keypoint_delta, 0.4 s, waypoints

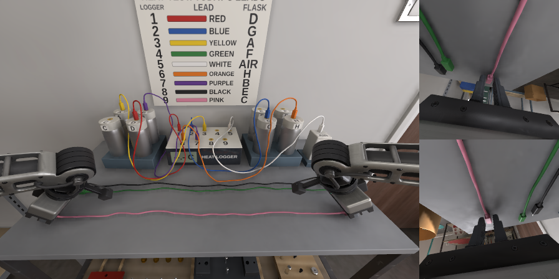R 365 374 260, 57 82 1, -3 0 100, 18. L -408 375 248, -64 76 -1, 1 0 -100, 18. Base. Head -3 31. Camera 1193, 0 52 85, 100 0 0

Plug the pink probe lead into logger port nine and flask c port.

R500500500500501518501501482 L500500500499501518500501482 B500500500 E501500
